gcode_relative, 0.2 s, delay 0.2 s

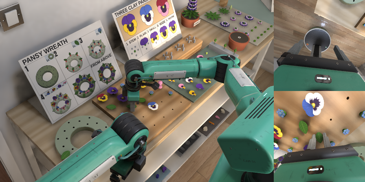R 573 -348 43, 0 0 -100, -56 83 0, 25. L 359 21 232, -1 0 -100, 0 -100 0, 110. Base. Camera 144 382 1019, 34 -60 -72, -85 -53 4

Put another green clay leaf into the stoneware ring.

T1 G91 G1 X6.0 Y11.3 Z17.8 A0.0 B0.0 C0.0 S0.1
